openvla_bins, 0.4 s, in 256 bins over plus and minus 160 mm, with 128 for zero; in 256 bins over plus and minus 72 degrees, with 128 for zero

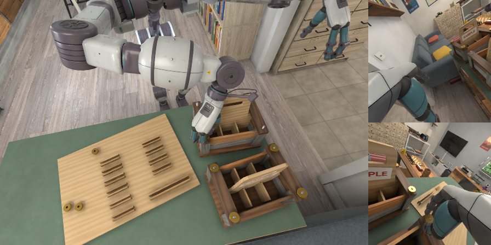R 81 49 670, 7 51 86, -69 65 -32, 22, tips 23 35 153, 34 77 155, 8 79 155. L 513 -304 685, 8 50 86, -34 -80 49, 119, tips 21 14 152, 30 -130 154, 6 -130 154. Camera 1523, -7 -50 -86

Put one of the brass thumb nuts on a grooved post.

129 128 128 128 129 128 89 127 119 128 128 140 128 129 139 127 128 128 128 128 128 128 255 128 128 128 128 128 128 128 128 128
